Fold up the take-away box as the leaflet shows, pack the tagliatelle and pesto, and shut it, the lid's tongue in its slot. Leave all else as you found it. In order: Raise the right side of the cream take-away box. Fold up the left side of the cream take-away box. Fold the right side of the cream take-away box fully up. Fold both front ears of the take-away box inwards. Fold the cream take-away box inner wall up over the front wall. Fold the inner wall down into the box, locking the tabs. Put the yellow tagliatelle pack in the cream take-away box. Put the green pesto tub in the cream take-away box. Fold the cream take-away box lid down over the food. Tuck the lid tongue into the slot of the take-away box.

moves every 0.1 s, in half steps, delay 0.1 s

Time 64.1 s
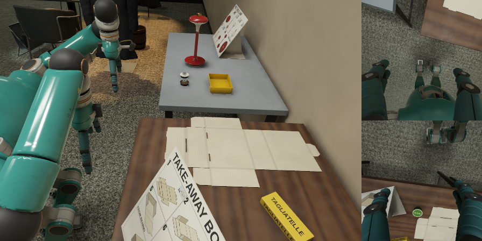C539 R446615361500600500482500598126t500425646i512574647m488574647e437592296 L445609445500600500518500402126t500575645i512426647m488426647e422585507

hold
R500496500 L500496500
R498488500e498488500 L498488500e496488499
R498476500e494474499 L498476500e494474499
R498466500e492464499 L498464500e492464499
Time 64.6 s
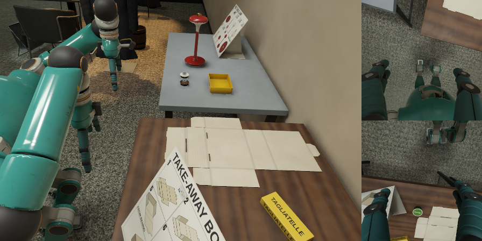C539 R446613361500600500482500598126t500425646i512574647m488574647e436591297 L445606445500600500518500402126t500575645i512426647m488426647e422584507

R500458500e494460501 L498456500500500498500e492460497
R500450500500500498500e497458506 L500450500e493456495
R500450500e495456503 L500452500e493454495
R500454500e494454501 L500454500e492454497
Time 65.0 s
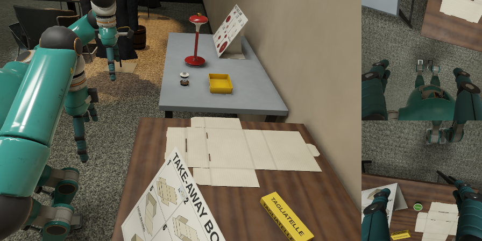C539 R445603361501600500482500598126t500425646i512574647m488574647e435583297 L445596445501600500518500402126t500575645i512426647m488426647e420575506

R500454500e494454501 L500454500e492454497
R500456500e494454501 L500456500e492456497
R500456500e494456501 L500458500e492456497
R500456500e494456501 L500456500e492456497
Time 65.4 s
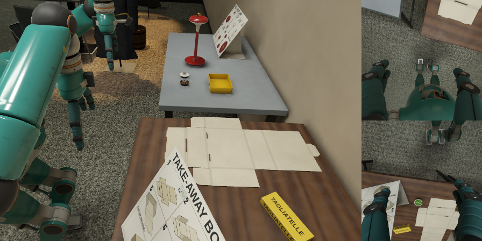C539 R445593361501600500482500598126t500425646i512574647m488574647e434573297 L445586445501600500518500402126t500575645i512426647m488426647e418565505

R500458500e494458501 L500456500e493456495
R500460500e494460501 L500458500e494460497
R500460500e494460501 L500460500e494460497
R500458500e494458501 L500458500e492458497
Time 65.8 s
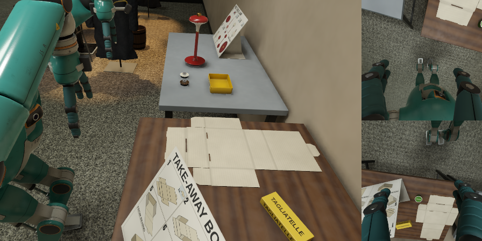C539 R445583361501600500482500598126t500425646i512574647m488574647e433563298 L445577445501600500518500402126t500575645i512426647m488426647e417556504

R498460500e494460499 L500460500e492460497
R498462500e494462499 L500462500e492460497
R500460500e494460501 L500462500e492460497
R502460500e494460501 L500460500e492460497
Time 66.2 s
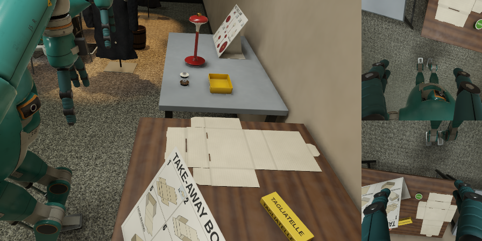C539 R445575361501600500482500598126t500425646i512574647m488574647e431554298 L445568445501600500518500402126t500575645i512426647m488426647e415547504

R500462500e494460501 L500462500e492460497
R500466500e492460499 L500468500e490462499
R502476500e488462496 L502476500e490466501
R504488501e492478497 L504488501e494480499
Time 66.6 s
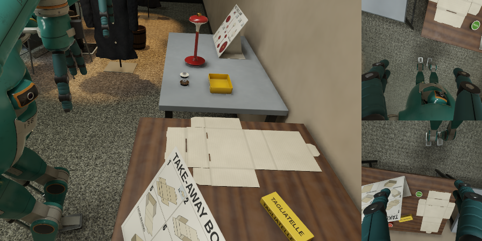C539 R445566361501600500482500598126t500425646i512574647m488574647e430545298 L445560445501600500518500402126t500575645i512426647m488426647e413538503

R504500501500500502500 L504502501500500502500e500496498
hold
hold
hold
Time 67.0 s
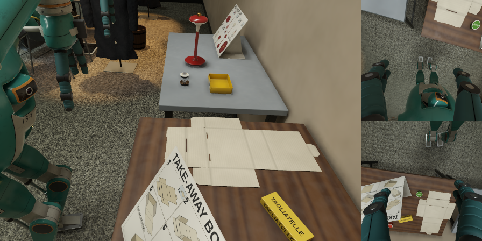C539 R446567361500600500482500598126t500425646i512574647m488574647e429543298 L445561445499600500518500402126t500575645i512426647m488426647e413536503

L498496500
B501500499
B510502495
R500500500 B525504487
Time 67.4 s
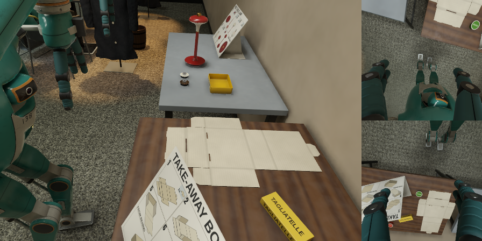C539 R446566361500600500482500598126t500425646i512574647m488574647e429543298 L445560445500600500518500402126t500575645i512426647m488426647e413536503

B540506479
B550507474
B553507472
B548506474
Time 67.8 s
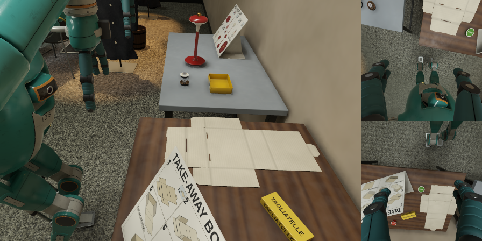C539 R461566361500600500488500599126t500425646i512574647m488574647e438543298 L466560444500600500512500401126t500575645i512426647m488426647e433536504

B538505480
B523503488
hold
hold
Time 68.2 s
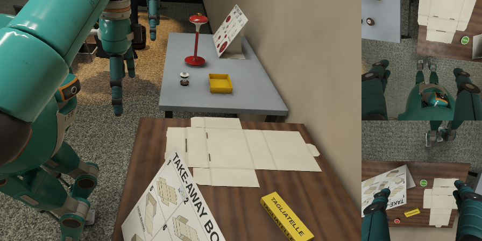C539 R473567359500600500494500600126t500425646i512574647m488574647e447543297 L483560442499600500506500400126t500575645i512426647m488426647e455536503

B499500500
B502500499
B504501498
B505501497
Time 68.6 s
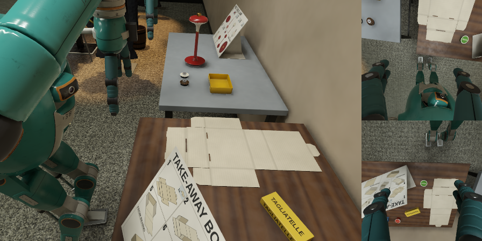C539 R472566358500600500494500600126t500425646i512574647m488574647e447543297 L481560442500600500506500400126t500575645i512426647m488426647e455536503

B506501497
B506501497
B507501496
B508501496
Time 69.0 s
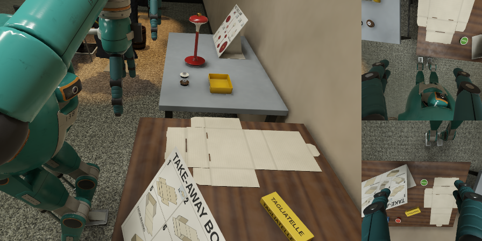C539 R473566358500600500495500600126t500425646i512574647m488574647e449543297 L484560441500600500505500400126t500575645i512426647m488426647e458536503

B508501496
B508501496
B509502495
B510502495
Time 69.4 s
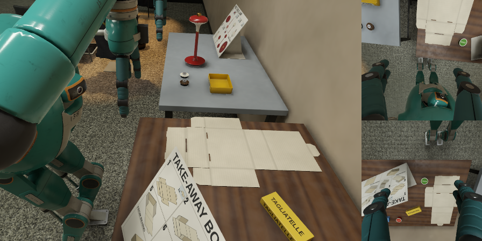C539 R476566358500600500496500600126t500425646i512574647m488574647e451543297 L488560441500600500504500400126t500575645i512426647m488426647e463536502

B510502494
B510501494
B511501494
B511502495
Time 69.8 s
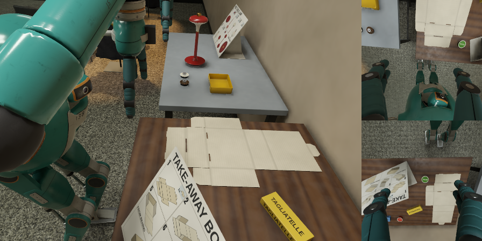C539 R480566357500600500498500600126t500425646i512574647m488574647e453543297 L493560440500600500502500400126t500575645i512426647m488426647e469536502

B511502495
B510502494
B510501494
B510501495
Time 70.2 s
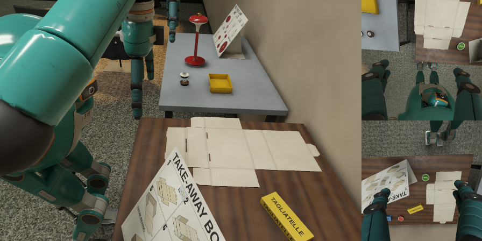C539 R484566356500600500499500600126t500425646i512574647m488574647e456543296 L498560439500600500501500400126t500575645i512426647m488426647e475536501

B510502495
B510502495
B510501495
B509501495
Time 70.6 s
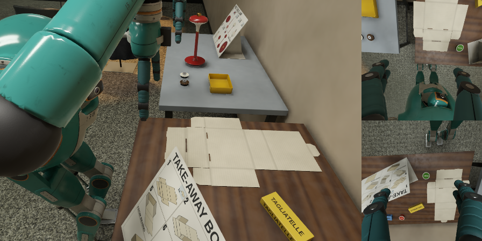C539 R487566355500600500501500600126t500425646i512574647m488574647e458543296 L502560438500600500499500400126t500575645i512426647m488426647e481536501

R500500498 B508501495
B507501496
B506501497
B506501497
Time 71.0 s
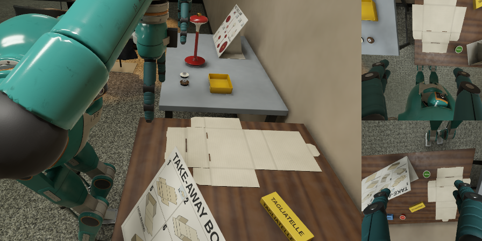C539 R490566354500600500502500600126t500425646i512574647m488574647e460543296 L506560437500600500498500400126t500575645i512426647m488426647e486536500

B506501497
B505501497
B503501498
B502501499
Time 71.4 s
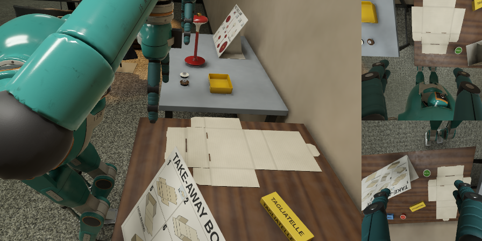C539 R492566354500600500503500600126t500425646i512574647m488574647e461543295 L509560436500600500497500400126t500575645i512426647m488426647e489536499

B502500499
hold
hold
hold
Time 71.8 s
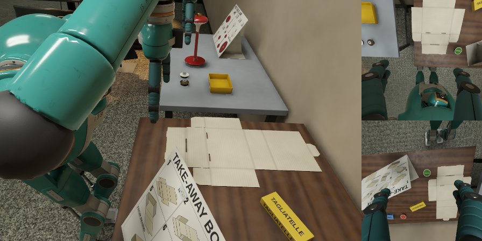C539 R492566354500600500503500600126t500425646i512574647m488574647e462543295 L510560436500600500497500400126t500575645i512426647m488426647e490536499

hold
hold
hold
hold
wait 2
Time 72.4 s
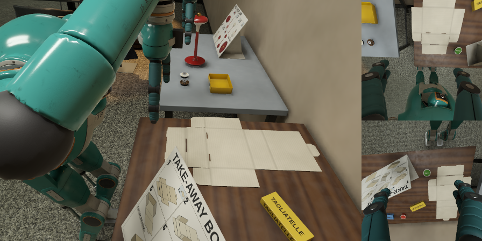C539 R492566354500600500503500600126t500425646i512574647m488574647e462543295 L509560436500600500497500400126t500575645i512426647m488426647e490536499

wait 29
R504502503
R511506506502502498500
R521512511503504494500
R530516516505504493500e504500503
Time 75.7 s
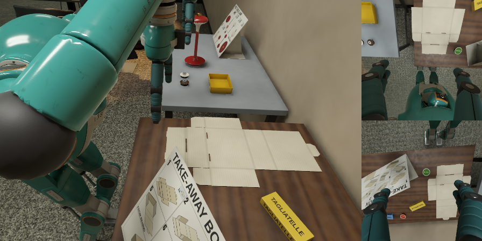C539 R494567355501600501505499600126t500425646i512574647m488574647e462543296 L509560436500600500497500400126t500575645i512426647m488426647e490536499

R542522520505504491500e503496505
R554528522506506487500e505498505
R563534525508508485500e511502508
R571536528509506481500e511502508
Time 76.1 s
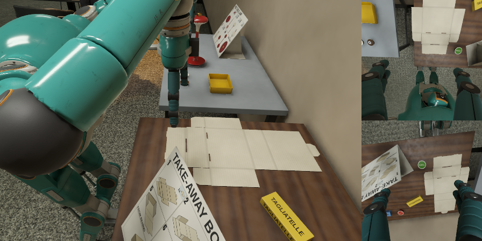C539 R504572359509599505508495600126t500425646i512574647m488574647e464543297 L509560436500600500497500400126t500575645i512426647m488426647e490536499

R579542527507506477500e513502510
R587546526506504475500e515504510
R594548523506502471500e514502512
R598550522504498468500e514502512
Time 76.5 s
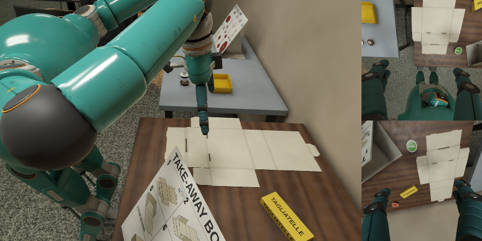C539 R522582366526596509510488599126t500425646i512574647m488574647e467544299 L509560436500600500497500400126t500575645i512426647m488426647e490536499

R600554520503494466500e516506512
R599552518499490462500e516506512
R597554517498484459500e516506512
R590552518495478461500e518504515
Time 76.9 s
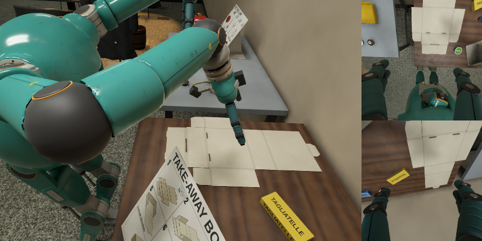C539 R544593370549587511502486599126t500425646i512574647m488574647e471545302 L509560436500600500497500400126t500575645i512426647m488426647e490536499

R582550519493472461500e518504517
R573542524490464458500e516502516
R562532531486454456500e514500516
R551522539482446457500e516500518
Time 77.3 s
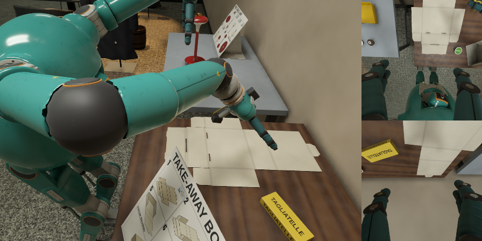C539 R562602375568570520476495597126t500425646i512574647m488574647e475545306 L509560436500600500497500400126t500575645i512426647m488426647e490536499

R542512548478438457500e515496520
R529504554474432454500e515496522
R514496558470426453500e515494522
R500494561464424455500e513492524
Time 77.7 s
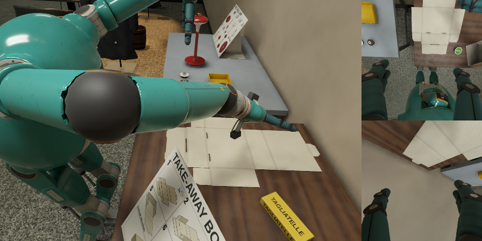C539 R570604386573552544437526573126t500425646i512574647m488574647e479544311 L509559436500600500497500400126t500575645i512426647m488426647e490536499

R484504556459422458500
R475502549455420460500
R465518536453420463500
R459524521452422467500
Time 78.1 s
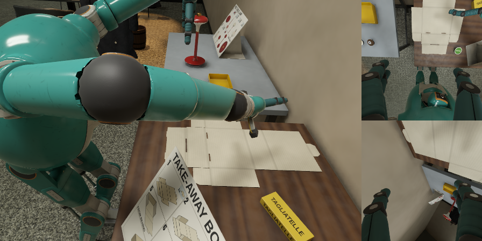C539 R566605398555550567424563515126t500425646i512574647m488574647e481542317 L509560436500600500497500400126t500575645i512426647m488426647e490536499

R457534502449426473500e509488523
R460538484451430477500
R462542469450436483500
R466542457451442487500
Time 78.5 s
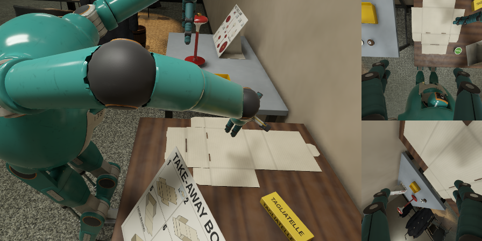C539 R556613397528567569447570452126t500425646i512574647m488574647e483539322 L509560436500600500497500400126t500575645i512426647m488426647e490535499

R473532450453446491500
R478530442456452496500e503492519
R482522441460460497500e504494515
R486518442464468499500e502492514
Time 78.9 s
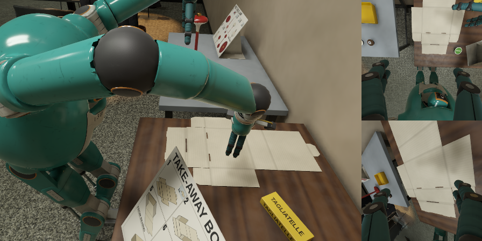C539 R550620385509587549477550416126t500425646i512574647m488574647e484537327 L509560436500600500497500400126t500575645i512426647m488426647e490536499

R491508446468472500500e502490516
R492506455471478502500e502494512
R495504465480484501500e505496511
R500500474486488500500e501494508
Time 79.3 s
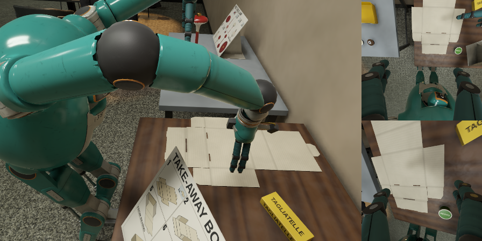C539 R548622374502596529495530405126t500425646i512574647m488574647e485535329 L509559436500600500497500400126t500575645i512426647m488426647e490536499

R496508483490494503500
R501498496
hold
hold
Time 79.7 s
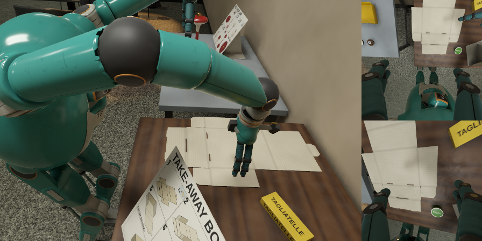C539 R547623371500597524499524403126t500425646i512574647m488574647e485534330 L509560436500600500497500400126t500575645i512426647m488426647e490535499

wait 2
L500502498
L499504494498500502500
L495508489493500505500
L494510483491498507500
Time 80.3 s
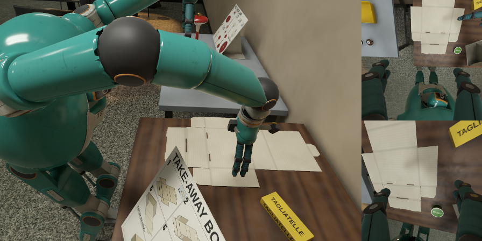C539 R547623371500597524499524403126t500425646i512574647m488574647e485534330 L509560435499600499497499400126t500575645i512426647m488426647e490536499

L495512479489498507500e502506502
L494512473487498508500e499504504
L490514470484498512500e501506504
L489516466482496514500e503512505
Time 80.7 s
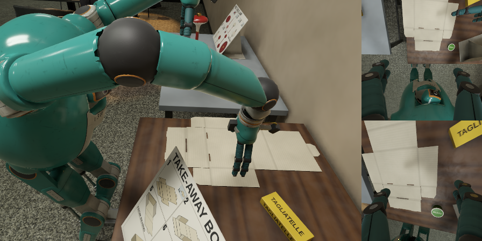C539 R547623371500597524499524403126t500425646i512574647m488574647e485535330 L508563430493599490498490401126t500575645i512426647m488426647e490537500

R502496500 L487514460478494515500e503508506
L488520456477492519500e505514507
L486512454475492521500e503512506
L485510449473490522500e503514508
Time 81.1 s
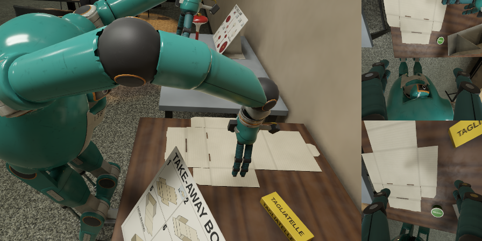C539 R547623371500597524499524403126t500425646i512574647m488574647e485534330 L504567420482595474505474404126t500575645i512426647m488426647e491539500

L485508447470486524500e503514510
L487504446468482528500e503516510
L494498443468480530500e503518510
L498494443467476532500e503518508
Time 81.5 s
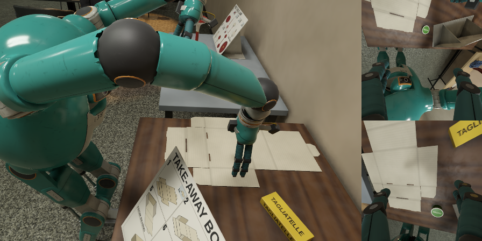C539 R547623371500597524499524403126t500425646i512574647m488574647e485535330 L501567408469581451523456413126t500575645i512426647m488426647e492542502

L504494444467472534500e503520510
L514488445467468536500e502520512
L525488449466466540500e505524511
L537486453468462542500e502524512
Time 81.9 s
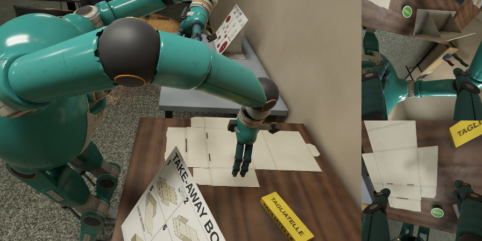C539 R547624371500597524499524403126t500425646i512574647m488574647e485535330 L503565395464557426553447433126t500575645i512426647m488426647e492546504

L550482458470456542500e500520512
L565494467472452545500e500524514
L580504477473448547500e500526514
L595510487475444547500e500526514
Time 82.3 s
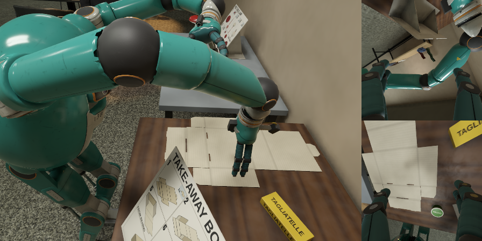C539 R547623371500597524499524403126t500425646i512574647m488574647e485535330 L516562386479529407585459468126t500575645i512426647m488426647e493551506

L605522500477440547500e500524514
L615542516481436550500e500526516
L617554532485434550500e498524514
L619574547489432553500e498524512
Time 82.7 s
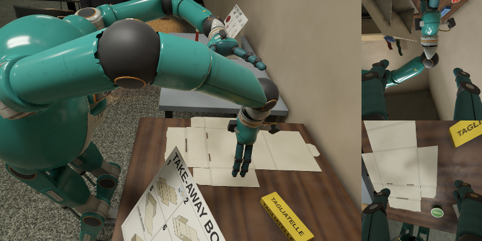C539 R547623371500597524499524403126t500425646i512574647m488574647e485535330 L540568387516512402599493515126t500575645i512426647m488426647e493556509

L615590560490430555500e499522508
L607608571494426560500e502520502
L593606571496426562500e505512493
L570606560495432564500e511506479
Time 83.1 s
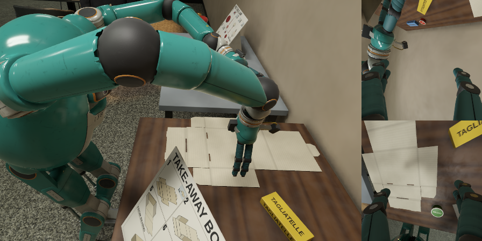C539 R547623371500597524499524403126t500425646i512574647m488574647e485535330 L566588402557523421571534562126t500575645i512426647m488426647e493561510

L547582537494442560500e515496466
L527552510490452557500e516486456
L510530483487458553500e518478446
L501512464481462552500e517474438
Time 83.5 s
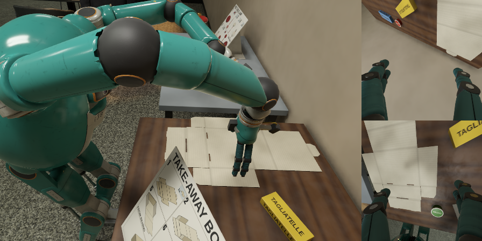C539 R547623371500597524499524403126t500425646i512574647m488574647e485535330 L575605409569548446520560577126t500575645i512426647m488426647e496561504

L497498451477464553500e515474433
L493486445470458554500e512474429
L492492444463446562500e512486427
L496492457459434565500e509492433
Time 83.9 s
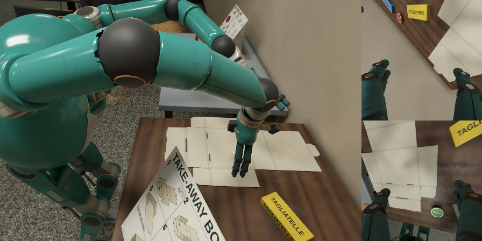C539 R547623371500597524499524403126t500425646i512574647m488574647e485535330 L574605398561565454469572562126t500575645i512426647m488426647e499556490

L497512479461428563500e507510447
L502512498466428556500
L504526513471430550500
L505536521475432547500
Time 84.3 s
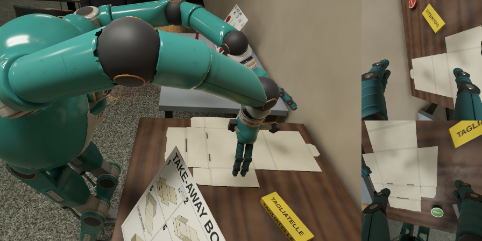C539 R547623371500597524499524403126t500425646i512574647m488574647e485534330 L573607395550579464418557511126t500575645i512426647m488426647e501556478

L505534525478432543500e504530482
L500534528480434540500e504532486
L498538530485438536500e502530488
L496532530487440535500e502524488
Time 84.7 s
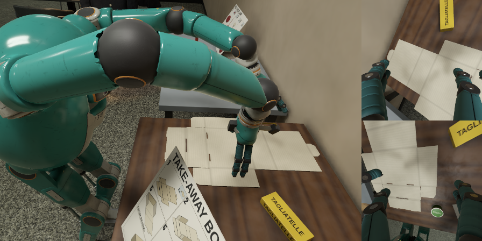C539 R547623371500597524499524403126t500425646i512574647m488574647e485535330 L574615401539588473412526459126t500575645i512426647m488426647e502563473

L492540531489440535500e501528490
L492534529492442531500e499524492
L488532527492448529500e499522490
L485534524494452527500e499522492
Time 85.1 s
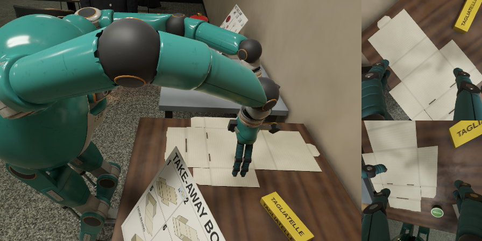C539 R547623371500597524499524403126t500425646i512574647m488574647e485535330 L571623407526594480435502424126t500575645i512426647m488426647e502568471

L487530524496454526500e499520492
L485530520499458524500e499520492
L485524518499462522500e499516492
L486520516499464520500e499514494
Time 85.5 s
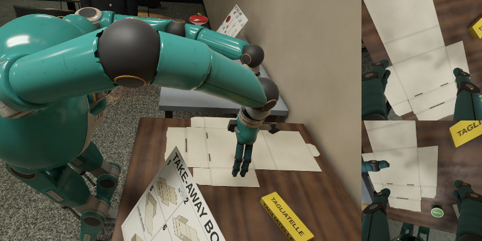C539 R547623371500597524499524403126t500425646i512574647m488574647e485535330 L568630412514598484465490407126t500575645i512426647m488426647e502573469

L486520514500468518500e499514496
L486520512500474516500e499514496
L488514511500478512500e499510496
L489510509501482510500
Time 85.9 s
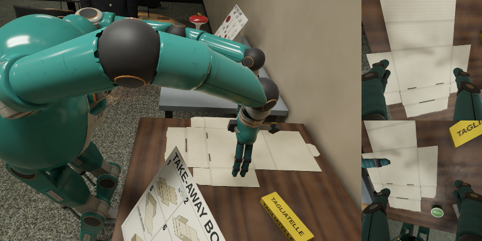C539 R547623371500597524499524403126t500425646i512574647m488574647e485535330 L565634415504599485488486402126t500575645i512426647m488426647e502576468

L491510507501486508500
L495508505501490506500
L498504502
hold
